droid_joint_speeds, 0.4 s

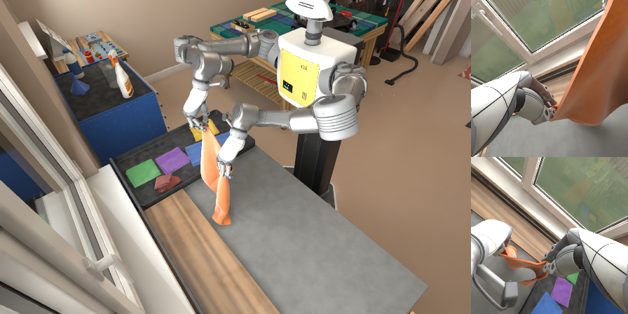R joints 90 42 -61 113 77 -96 82, 601 -12 409, -22 -2 -98, 97 9 -22, 0, tips 17 44 135, 26 60 137, 6 56 135, -11 51 132. L joints 100 54 -105 130 55 -78 125, 601 122 272, 0 -2 -100, -94 -35 0, 4, tips 17 -43 134, 26 -62 136, 6 -65 136, -11 -66 133. Torso joints 766. Base. Camera 943 739 1061, -37 -59 -72, -81 59 -7

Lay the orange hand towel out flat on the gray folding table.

[0.00, 0.00, 0.00, 0.01, 0.00, 0.00, -0.01, 1.00, 0.000, 0.002, 0.002, 0.000, 0.000, 0.000, 0.000, 0.000, 0.000, 0.000, 0.000, 0.000, -0.07, 0.41, -0.01, 0.21, -0.27, 0.30, -0.08, 0.59, -0.002, 0.022, -0.002, -0.002, -0.021, -0.003, -0.001, -0.010, -0.004, 0.000, -0.008, -0.005, -0.005, 0.000, 0.000, 0.000]
